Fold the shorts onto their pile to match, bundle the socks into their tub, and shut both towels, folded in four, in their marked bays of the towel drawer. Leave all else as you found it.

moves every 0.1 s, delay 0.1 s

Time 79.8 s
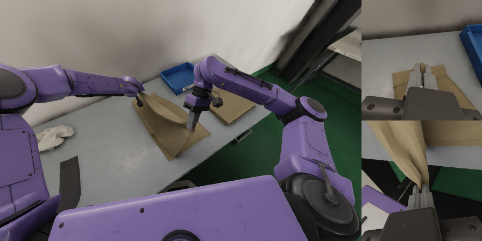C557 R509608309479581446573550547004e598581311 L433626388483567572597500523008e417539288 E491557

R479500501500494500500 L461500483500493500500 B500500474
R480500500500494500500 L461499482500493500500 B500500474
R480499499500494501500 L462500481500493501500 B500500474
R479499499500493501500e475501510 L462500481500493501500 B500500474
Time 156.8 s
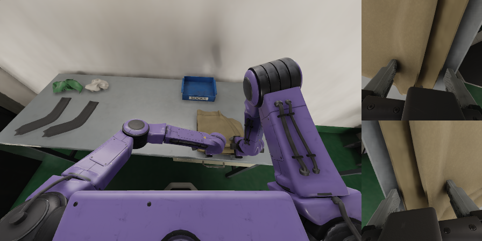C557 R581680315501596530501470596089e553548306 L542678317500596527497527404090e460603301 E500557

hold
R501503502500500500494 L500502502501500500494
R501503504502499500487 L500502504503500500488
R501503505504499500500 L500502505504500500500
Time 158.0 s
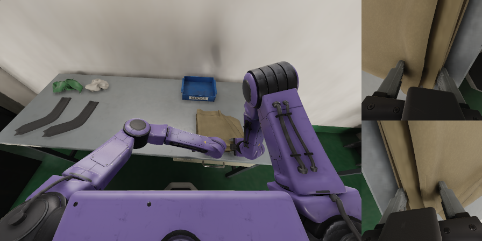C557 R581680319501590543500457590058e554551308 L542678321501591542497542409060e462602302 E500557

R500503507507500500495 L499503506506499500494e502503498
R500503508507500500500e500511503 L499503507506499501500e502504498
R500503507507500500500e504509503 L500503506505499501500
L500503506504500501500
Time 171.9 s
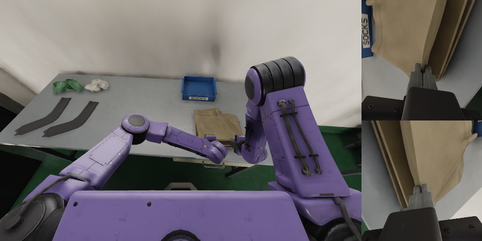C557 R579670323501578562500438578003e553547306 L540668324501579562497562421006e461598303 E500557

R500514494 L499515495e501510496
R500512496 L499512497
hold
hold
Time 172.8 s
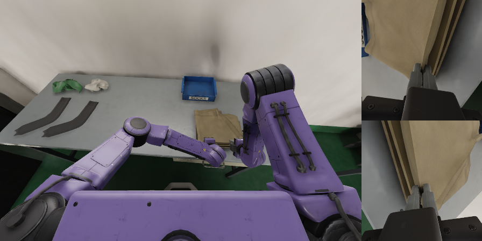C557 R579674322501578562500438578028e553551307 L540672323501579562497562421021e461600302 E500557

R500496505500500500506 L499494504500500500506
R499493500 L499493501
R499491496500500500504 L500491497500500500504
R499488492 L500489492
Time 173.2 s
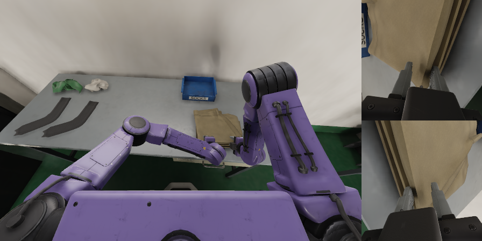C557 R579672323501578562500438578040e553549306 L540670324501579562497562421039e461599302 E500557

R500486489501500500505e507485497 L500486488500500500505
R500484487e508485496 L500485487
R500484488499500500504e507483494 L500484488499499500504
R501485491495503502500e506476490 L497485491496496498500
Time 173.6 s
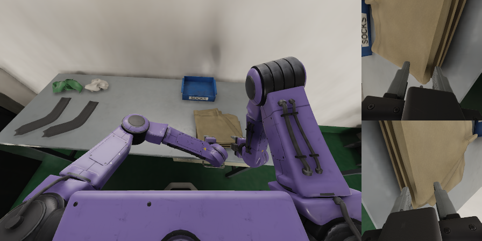C557 R579668320501578563500437578049e555545305 L540666321501579561497561421048e460597303 E500557

R503487493490506503504e510468485 L491486494492492496504
R506487494485508505500e517462480 L482487497488489494500
R510487495483509505503e524459477 L474487499487487493504e468499507
R514487496482510506500 L466487499486487493500e459497508
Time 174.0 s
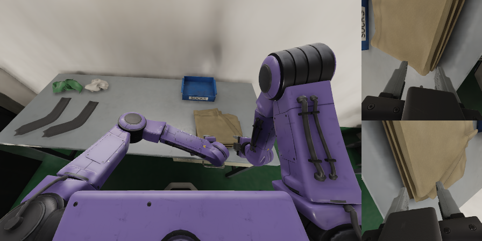C557 R580663317502584553508447584056e559533300 L536661319500584554507554416056e454596305 E500557

R516488495482511505504 L459487500485486493504e453495507
R518489495481511506500 L455488500485486493500e449496504
R519490495482511505500 L454490501485486493500e447495501
R520490496485512505500 L454492502488485494500e449496498
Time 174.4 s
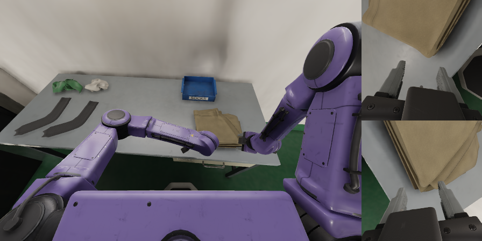C557 R585659315502594535521466592060e574523291 L523657319500592539525538411060e438595307 E500557

R520492498489513503503 L454492503491484495500e453494496
R521492499492514503500 L453493504492483496500e455493494
R522492501493515502500 L451493505493483497504e454493491
R524492502493515502500 L448494507493483497500
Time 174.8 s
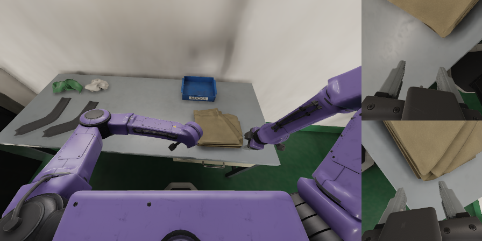C557 R592656315502597522536479591063e587520283 L508654320500596529543526413060e422593305 E500557

R526492503493515502503 L447494508493483497503
R527493503493515502500 L445494510493483497500e451490481
R528493504494515502500 L444494511493483497500e451491477
R529494505494515502500 L442495513494483497500e452492473
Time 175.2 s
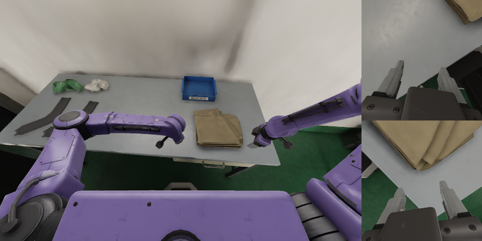C557 R600654316502599514552487585066e597520278 L490652323499598522559518421065e406590299 E500557

R530495505494515502503 L440496514494482497503e454492470
R532496506494515502500 L439497515494482497500e457491468
R534497506494515502500 L437497517493483497500e459490466
R536498507494515502500 L435497519493483497500e462488465
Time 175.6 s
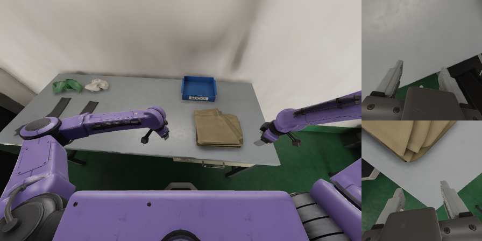C557 R610652318502600507566494575069e604523275 L471650327500599515574510434068e391587288 E500557

R535499507494514502500 L436497519494484497500e469491467
R525500506495510501500 L453498514496488498500e479493476
R514500503497506500504 L474499508498494499505
L491500502499498500500
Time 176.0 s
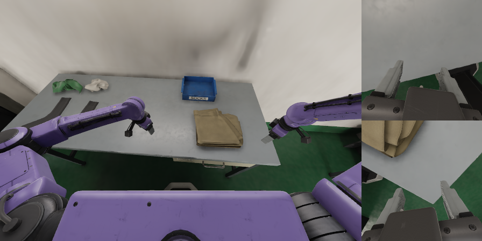C557 R620651320500600500576500565069e608527275 L452650333501600508585503447068e383584279 E500557

R501500500
R500500500500500500497 L500500500500500500497
hold
L500500500500500500500
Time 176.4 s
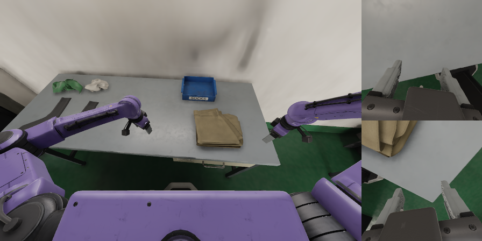C557 R621652320500600500577500564070e608527275 L451650333502600508585503447070e383584279 E500557

hold
hold
B500500502
B500500507
B500500514
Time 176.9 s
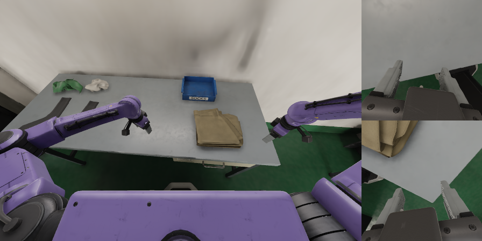C557 R621652321500600500577500564070e607527275 L451650333501600508585503447070e383584279 E500557

B500500522
L499500500 B500500530
R499500501 B500500538
B500500544
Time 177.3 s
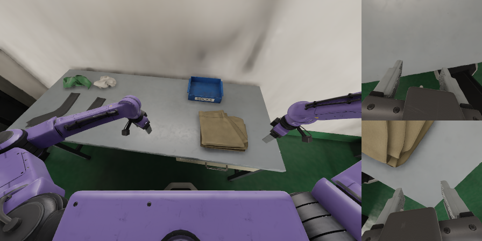C557 R621652321500600500577500564070e608527275 L451650333501600508585503447070e383584279 E500557

R499500501 B500500551
L499500499 B500500557
B500500562
R499499500 B500500567
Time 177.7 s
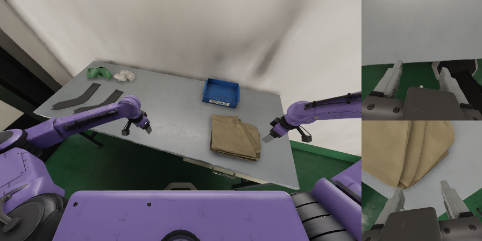C557 R620652321500600500577500564070e607527276 L450650333501600508585503447070e382584279 E500557

L499500500 B500500572
B500500577
R499500500 B500500580
B500500582
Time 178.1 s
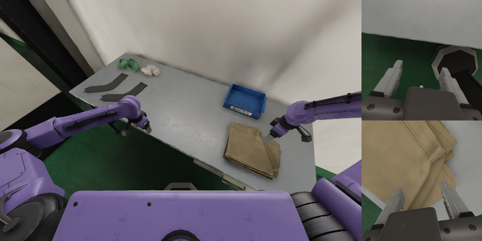C557 R620652321500600500577500564070e607527276 L450650333501600508585503447070e382584279 E500557

B500500584
B500500586
B500500587
L499500499500499500500 B500500587
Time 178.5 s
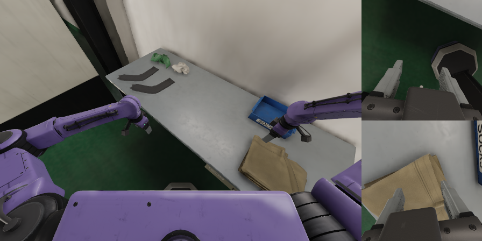C557 R620652321500600499577500564070e607527276 L450650333501600508585503447070e382584279 E500557

B500500586
B500500585
B500500582
B500500580
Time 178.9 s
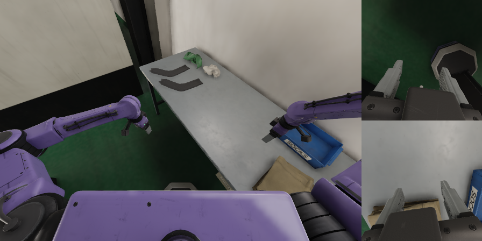C557 R620652321500600499577500564070e607527276 L450650333501600508585503448070e382584279 E500557

B500500576
L501499500 B500500572
B500500567
B500500563
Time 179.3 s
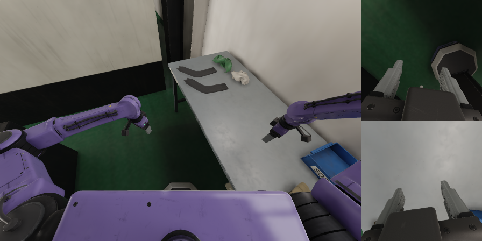C557 R620652321500600499577500564070e608527276 L450650333501600508585503448070e383584279 E500557

B500500557
B500500550
R501500499 B500500543
L501500500 B500500537
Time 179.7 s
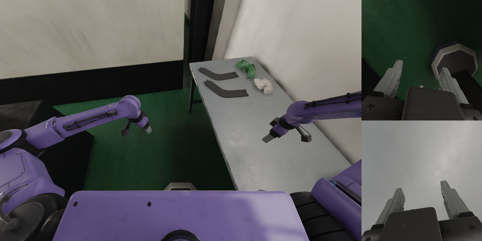C557 R620652321500600499577500564070e608527276 L450650333501600508585503448070e383584279 E500557

B500500530
R501500499 L501500500500501500500 B500500522
B500500514
R501500499 L501500500 B500500506
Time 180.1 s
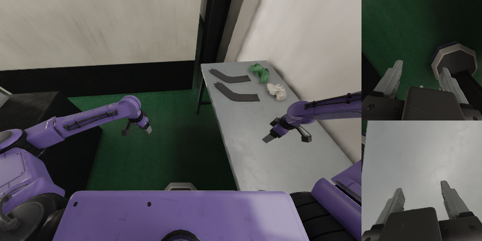C557 R621652321500600500577500564070e608527276 L451650333502600508585503448070e383584279 E500557

R501500499 B502500501
B506500500
B511500500
B517500500
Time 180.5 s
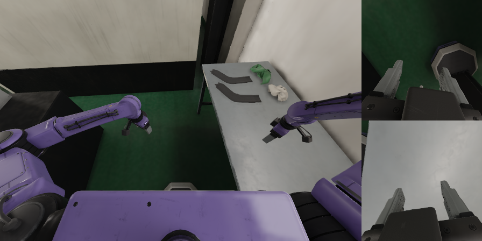C557 R621652321500600500577500564070e607527276 L451650333502600508585503447070e383584280 E500557

R499501502500500500500 B522500499
B528500499
R500500501 B532500500
B537500500
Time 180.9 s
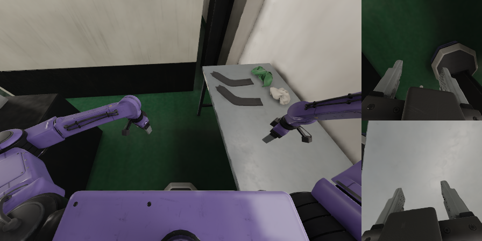C557 R621652321500600500577500564070e608527276 L451650333502600508585503447070e383584280 E500557

B542500500
B546500500
B550500500
B554500500
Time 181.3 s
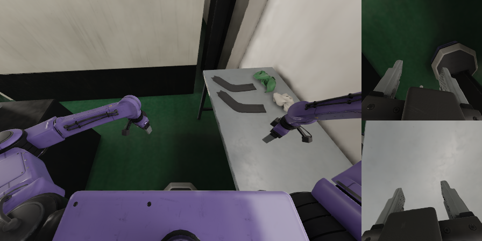C557 R621651321500600500577500564070e608527276 L451650333502600508585503447070e383584279 E500557

B558500499
B562500499
B565500500
B567500500
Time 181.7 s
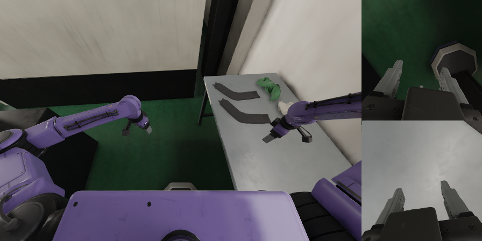C557 R621651321500600500577500564070e608527276 L451650333502600508585503447070e383584280 E500557

B570500500
B572500500
B574500500
B575500499
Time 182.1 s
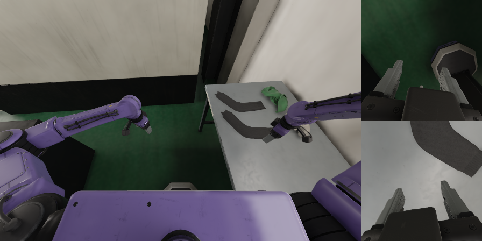C557 R621651321500600500577500564070e608527276 L451650333502600508585503447070e383584279 E500557

B576500499
B577500500
B577500500
B577500500
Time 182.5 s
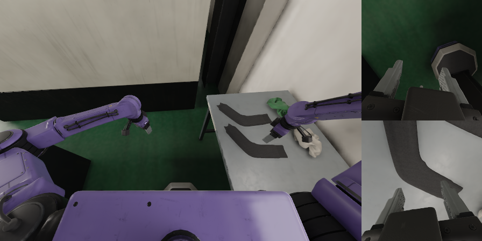C557 R621652321500600500577500564070e608527275 L451650333502600508585503447070e383584279 E500557

B577500500
B576500500
B575500499
B573500499
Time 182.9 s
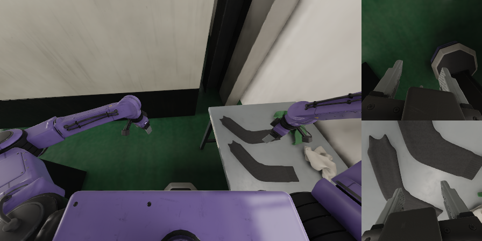C557 R621652320500600500577500564070e608527275 L451650333502600508585503447070e383584279 E500557

B571500500
B569500500
B567500500
B564500500
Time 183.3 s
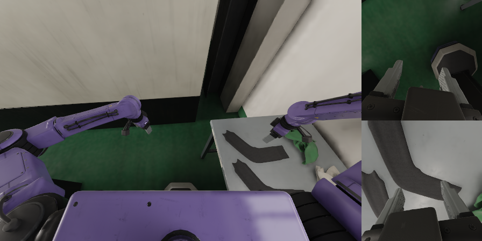C557 R621652320500600500577500564070e608527275 L451650333502600508585503447070e383584279 E500557

B560500500
R500500499 B557500500
B553500500
B549500500
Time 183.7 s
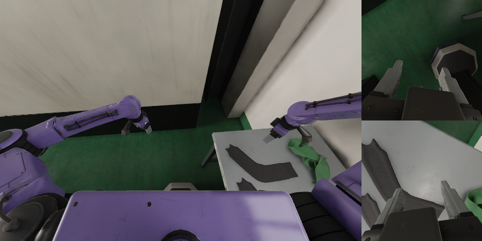C557 R621652320500600500577500564070e608527275 L451650333502600508585503447070e383584279 E500557

B544500499
B540500499
B536500500
B531500500
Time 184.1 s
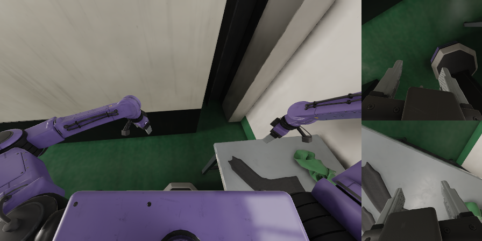C557 R621652320500600500577500564070e608527275 L451650333502600508585503447070e383584279 E500557

B525500500
B520500500
B515500500
B510500500
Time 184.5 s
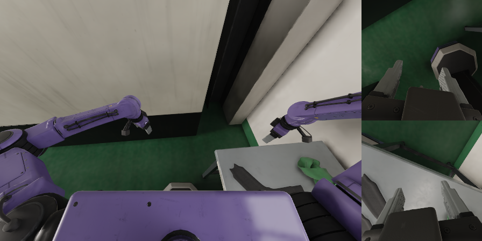C557 R621652320500600500577500564070e608527275 L451650333502600508585503447070e383584279 E500557

hold
B501500497
B500500490
B500500481
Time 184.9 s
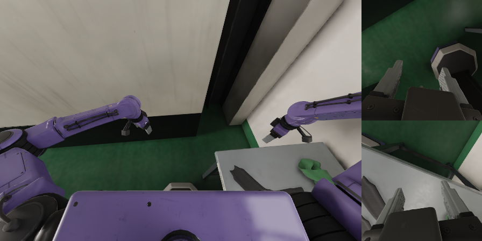C557 R621652321500600500577500564070e608527276 L451650333502600508585503447070e383584279 E500557

B500500473
R501501500 L502500501 B500500465
R501500499 B500500457
B500500449
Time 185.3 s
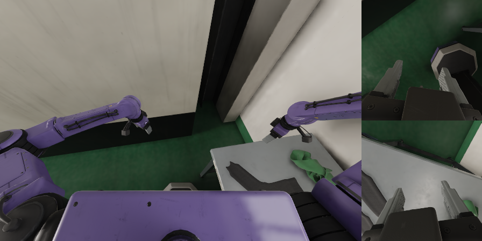C557 R621652320500600500577500564070e608527275 L451650333502600508585503447070e383584279 E500557

B500500442
R501500499 B500500436
L501500500 B500500431
B500500427
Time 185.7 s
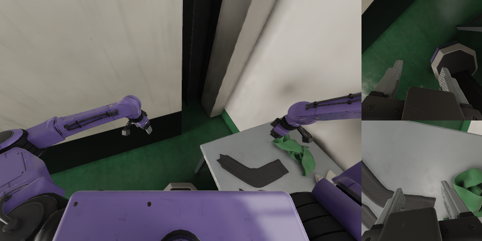C557 R621652320500600500577500564070e608527275 L451650333502600508585503447070e383584279 E500557

B500500422
B500500419
R501500499 B500500416
B500500415
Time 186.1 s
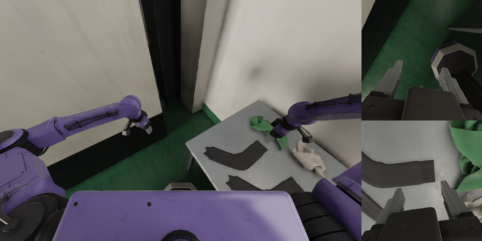C557 R621652320500600500577500564070e608527275 L451650333502600508585503447070e383584279 E500557

B500500414
B500500415
B500500416
B500500418
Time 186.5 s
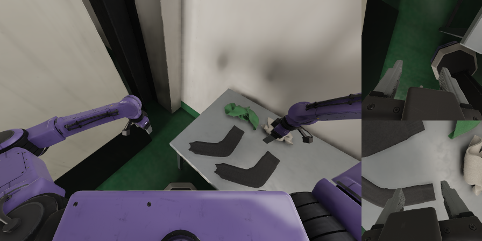C557 R621652320500600500577500564070e608527275 L451650333501600508585503447070e383584279 E500557

B500500420
B500500424
B500500428
R499499500 B500500434
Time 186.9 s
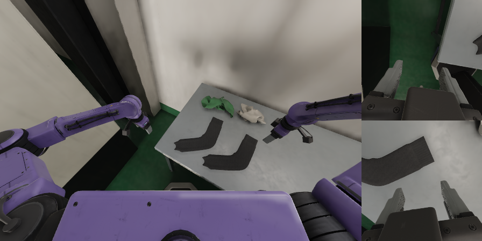C557 R621652320500600500577500564070e608527275 L451650333501600508585503447070e383584280 E500557

B500500440
B500500447
B500500453
R499500500 L499500500 B500500461
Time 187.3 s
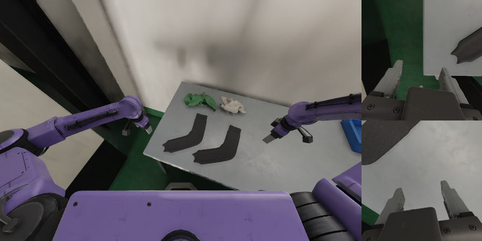C557 R621652320500600500577500564070e608527275 L451650333501600508585503447070e383584280 E500557

B500500469
R499500501 B500500477
B500500486
R498499501 L498500499 B500500494
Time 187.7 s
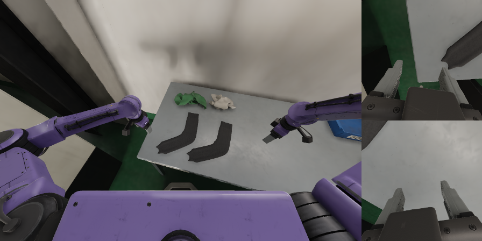C557 R621652320500600500577500564070e608527275 L451650333501600508585503447070e383584280 E500557

hold
R499500500
R500500500
hold
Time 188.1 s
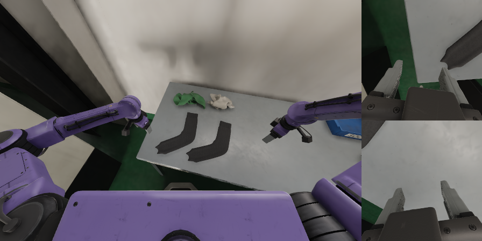C557 R621652320500600500577500564070e608527275 L451650333502600508585503447070e383584279 E500557

hold
R480500512502504500500 L504502496500503500503
R459499523504507501503 L509504492499507500500
R443499532505510501500 L512506490499510500496
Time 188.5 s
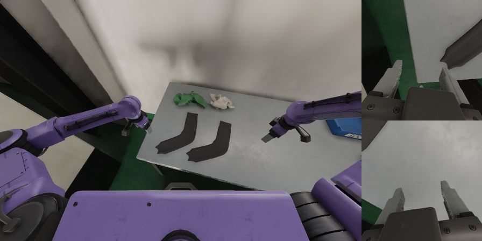C557 R615652324500600502579499561073e604526278 L452650332502600508583503445073e382584280 E500557

R439500534505511502494 L513507490498510501493
R440503533505512502500 L513507490499510501500
R441505532506512502495 L514508490499510501500
R443506531506512502500 L514508490499511500500
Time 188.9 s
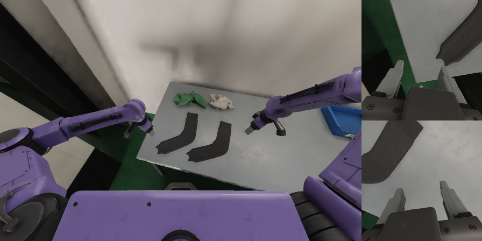C557 R596652334499600507586497550065e593526286 L456653329501600506576503436066e385586281 E500557

R444506531506511502500 L513509490498511500500
R445505530506511502500 L511509491498511500500
R447505528506511502500 L510509492498510500497
R450505527506511502500 L510509492499510500500e507509504
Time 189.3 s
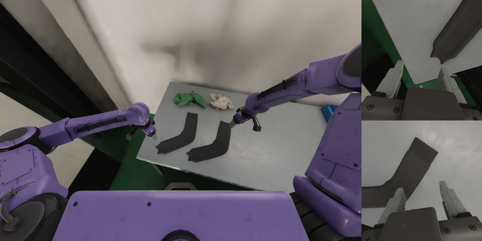C557 R578654345499599514592496538065e579527294 L460656326502600504568501426063e387587283 E500557

R452506526506511502497 L510510491499510501500
R453507526506512502500 L511510491499511501500
R454507525506512502497 L511511492499511501500
R456508525506512502500 L510512493499511500500
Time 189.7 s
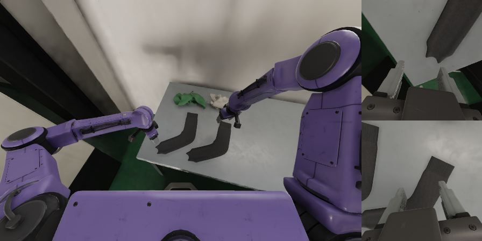C557 R562656354499598521597495525061e565531298 L464659323501600502558501419063e389590285 E500557

R458509525506511502500 L509512493499510500497
R460510525506511502500 L509512493498510500500
R462510524506511501500 L509511494498510500500
R463510523506511501500 L508511494498511501500
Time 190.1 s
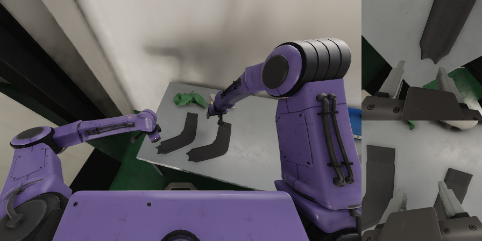C557 R548660362501596527599496512061e552536300 L467663321501600500548500412060e391592286 E500557

R467509522506511501503 L507510495499510501500
R477506516e482513502 L505508496
R488503508502504501495e500506503 L503504498500504500503
Re514500504
